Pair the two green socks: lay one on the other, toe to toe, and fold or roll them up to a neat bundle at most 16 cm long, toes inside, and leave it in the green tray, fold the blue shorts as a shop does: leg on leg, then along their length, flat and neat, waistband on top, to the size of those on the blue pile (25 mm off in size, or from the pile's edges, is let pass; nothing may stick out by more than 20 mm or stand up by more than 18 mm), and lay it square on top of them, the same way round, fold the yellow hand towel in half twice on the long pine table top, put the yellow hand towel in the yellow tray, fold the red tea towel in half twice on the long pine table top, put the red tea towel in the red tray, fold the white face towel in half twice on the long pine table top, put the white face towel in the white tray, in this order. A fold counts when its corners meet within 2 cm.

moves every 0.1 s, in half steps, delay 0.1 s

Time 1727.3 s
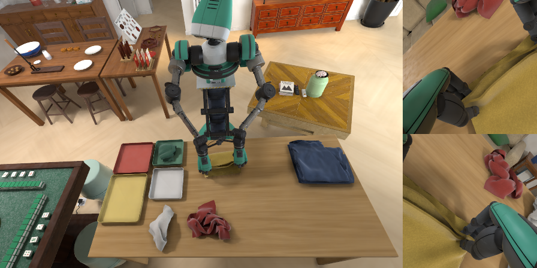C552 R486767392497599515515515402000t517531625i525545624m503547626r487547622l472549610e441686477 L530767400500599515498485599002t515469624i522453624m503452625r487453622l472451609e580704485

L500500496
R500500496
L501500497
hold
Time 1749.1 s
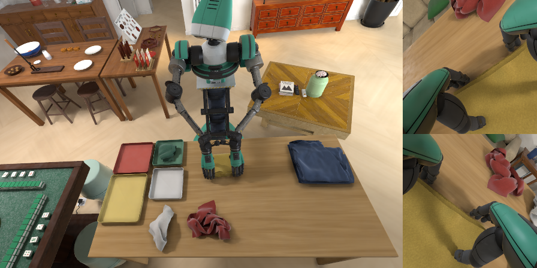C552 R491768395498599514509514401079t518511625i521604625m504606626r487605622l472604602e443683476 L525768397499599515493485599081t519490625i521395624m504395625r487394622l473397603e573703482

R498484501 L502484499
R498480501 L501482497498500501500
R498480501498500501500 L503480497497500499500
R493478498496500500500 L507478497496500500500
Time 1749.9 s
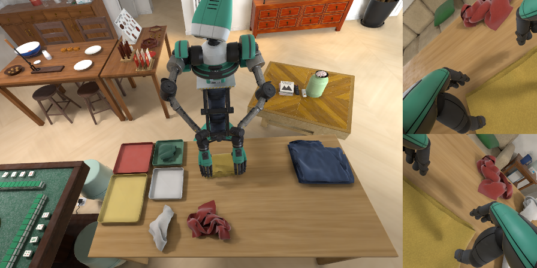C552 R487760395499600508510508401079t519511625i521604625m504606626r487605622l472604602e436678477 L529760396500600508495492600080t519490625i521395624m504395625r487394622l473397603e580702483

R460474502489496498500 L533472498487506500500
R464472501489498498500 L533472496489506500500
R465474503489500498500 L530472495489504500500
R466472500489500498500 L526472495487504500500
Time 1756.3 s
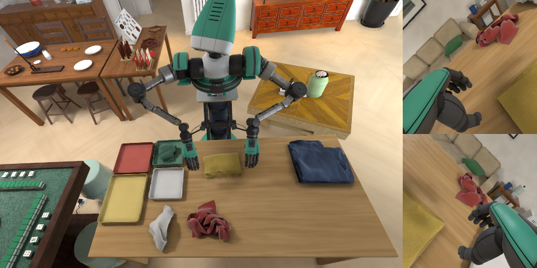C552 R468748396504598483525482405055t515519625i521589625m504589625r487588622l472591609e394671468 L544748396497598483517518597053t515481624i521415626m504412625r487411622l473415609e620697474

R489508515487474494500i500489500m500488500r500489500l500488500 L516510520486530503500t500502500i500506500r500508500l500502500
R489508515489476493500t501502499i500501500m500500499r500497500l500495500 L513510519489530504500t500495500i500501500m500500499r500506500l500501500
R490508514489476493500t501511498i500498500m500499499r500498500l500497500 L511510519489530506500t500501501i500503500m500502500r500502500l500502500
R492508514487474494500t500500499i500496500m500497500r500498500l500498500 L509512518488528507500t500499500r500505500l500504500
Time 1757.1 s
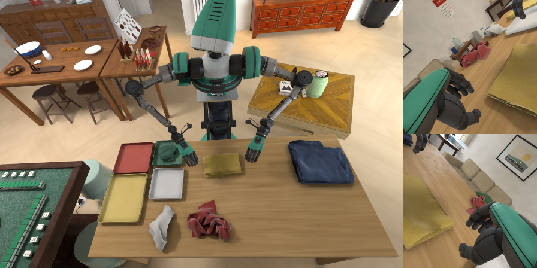C552 R465752402522593470555463425038t515522624i521575625m504577626r487575622l472577609e386676483 L548752403479593470553537576036t515477624i521427625m504425625r487425622l473423609e630688489

R497510514488474490500 L500512513489528511500
R499512513489476489500 L499512513490528512500
R496510512489478489500t500499500 L498510511490526512500t500501500
R498510511489478487500 L499512513490524512500
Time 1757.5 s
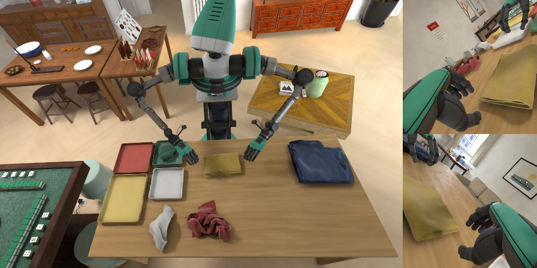C552 R465754404534589468565453440039t515520625i521575625m504574625r487575622l472577609e384683489 L547754406466588468564547561039t515480624i521426626m504426625r487425622l473423609e631685490

R500512513490478485500 L497512514490526512500
R502512512490476485500 L496514517490528514500
R503512509490474485500 L497514514491528516500
R503514509492476484500 L497516514491528516500
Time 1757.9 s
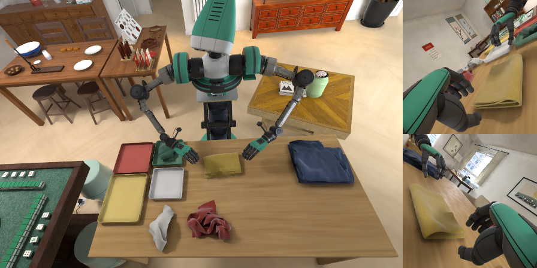C552 R466756407548582468569442456040t515520625i521574625m504574625r487575622l472577609e386692494 L546757409451582469569558543040t515481624i521426626m504426625r487425622l473423609e630685487

R504516511492476484500 L494516513493526515500
R506516511493476486500 L492518514494524513500
R510516509496476489500 L490516514496524512500
R514518508497478491500 L486518514496524512500
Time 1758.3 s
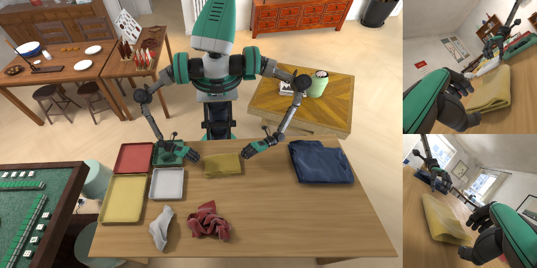C552 R467759409562574474568433472040t515519625i521574625m504574625r487575622l472577609e389699492 L544760412437574476569567527040t515481624i521426626m504426625r487425622l473423609e628689483

R518520508496478489500 L483520511497522510500
R520520508498480490500 L480518510497520510500
R520516508499484492500 L479514508498516507500
R515512505500488496500 L483512506500512504500
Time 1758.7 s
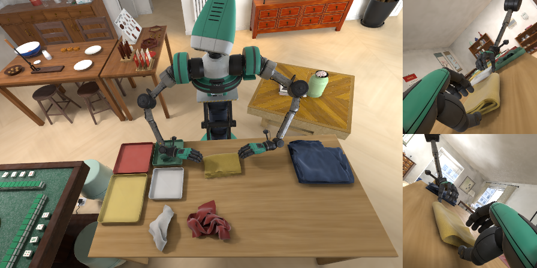C552 R472763411571568482566427484040t515519625i521574625m504574625r487575622l472577609e394705486 L541764415429568485567573514040t515481624i521426626m504426625r487425622l473423609e623694477

R510508503499492498500 L491508503500508504500
R506504500499496498500 L496504501
hold
hold
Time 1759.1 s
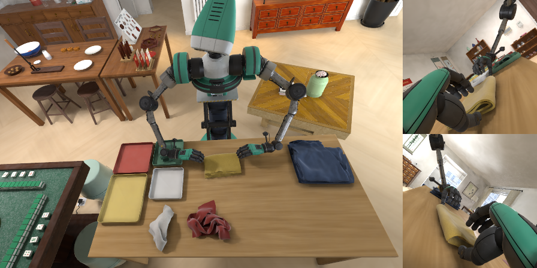C552 R474765412573567486566426487040t515519625i521574625m504574625r487575622l472577609e397707484 L539765415426567488566575511040t515481624i521426626m504426625r487425622l473423609e620696474

hold
R503500501 L498500501
R504500500 L496500501
R509502501 L493500505
R513502500 L492500507
R517502500 L490500508
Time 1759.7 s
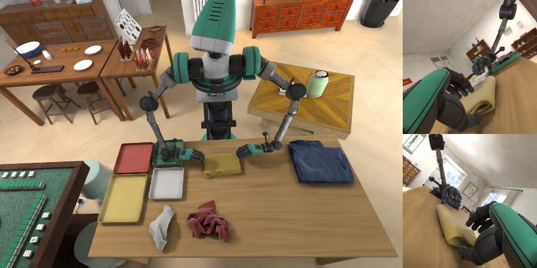C552 R475765412573567486566426487040t515519625i521574625m504574625r487575622l472577609e397708484 L538765416426567488566575511040t515481624i521426626m504426625r487425622l473423609e620697474

R519500499 L488500507
R517500500 L487500505
R515500501 L488500502
R515500501 L488500502
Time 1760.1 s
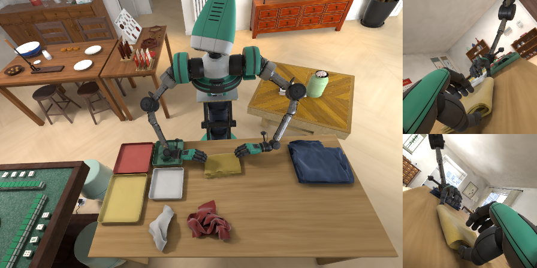C552 R478765412573567486566426487040t515519625i521574625m504574625r487575622l472577609e399709483 L535766417426567488566575511040t515481624i521426626m504426625r487425622l473423609e620697475

R515500501 L488500502
R513498500 L489498500
R511498500 L489498500
R509500501 L491500499
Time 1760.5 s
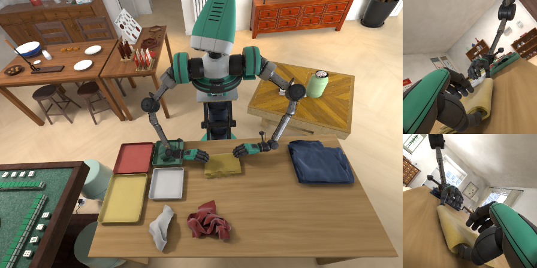C552 R481765412573567486566426487040t515519625i521574625m504574625r487575622l472577609e399709482 L533766417426567488566575511040t515481624i521426626m504426625r487425622l473423609e619697474

R506500500 L491500499
R504500499
R502500499 L496500501
hold
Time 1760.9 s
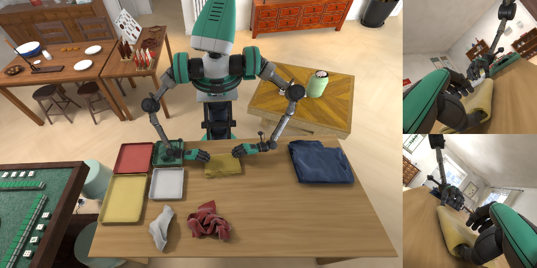C552 R483765412573567486566426487040t515519625i521574625m504574625r487575622l472577609e400710482 L531765417426567488566575511040t515481624i521426626m504426625r487425622l473423609e619698474

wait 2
R502498499 L500498500
L500496500
R504498500 L502492499
R506498500 L502490499
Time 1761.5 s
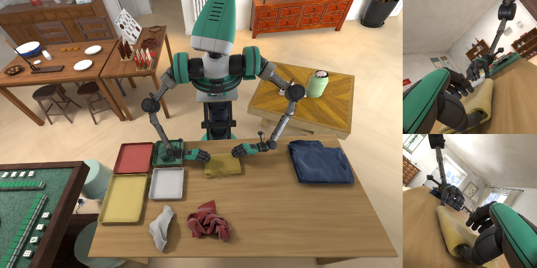C552 R483765411573567486566426487040t515519625i521574625m504574625r487575622l472577609e400710482 L531765417426567488566575511040t515481624i521426626m504426625r487425622l473423609e619698474

R509496497 L499488498
R509494495 L499488496
R509494495 L500490496
R509494495 L499492496
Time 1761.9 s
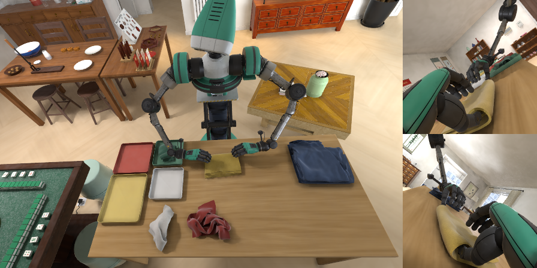C552 R485765411573567486566426487040t515519625i521574625m504574625r487575622l472577609e400710481 L531763417426567488566575511040t515481624i521426626m504426625r487425622l473423609e620697474

R511494494 L495492493
R508492493 L491492493
R505492492 L491496493
R504494494 L492498495
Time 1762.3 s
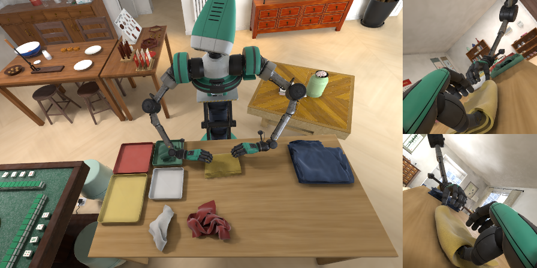C552 R487763409573567486566426487040t515519625i521574625m504574625r487575622l472577609e401710480 L530761416426567488566575511040t515481624i521426626m504426625r487425622l473423609e620696473

R503498497 L494498496
R503498497
hold
hold
